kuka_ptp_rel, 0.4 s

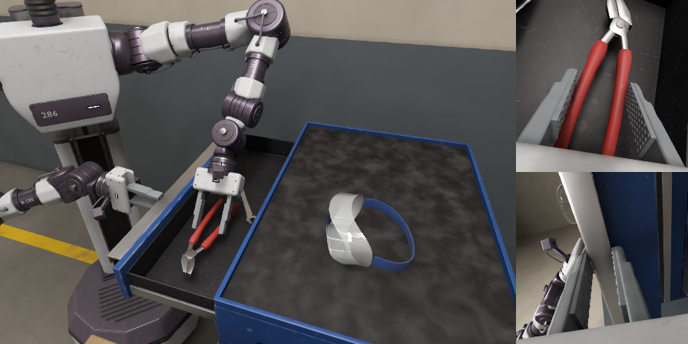R joints 11 15 -74 124 32 -31 -89, 403 146 64, 71 70 -8, -6 -6 -100, 24. L joints -62 124 21 123 2 -14 -88, 510 223 33, 52 -48 -71, -67 -74 0, 55. Torso joints 692. Camera 1082 79 584, -75 36 -56, 44 90 -1

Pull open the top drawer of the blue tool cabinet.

R: PTP_REL {A1 0.03, A2 -0.02, A3 0.00, A4 -0.08, A5 -0.03, A6 0.01, A7 0.06}
R: GRIP(0.2)
L: PTP_REL {A1 -3.73, A2 1.08, A3 -0.08, A4 -1.69, A5 3.07, A6 -0.48, A7 -1.43}
L: GRIP(46.0)
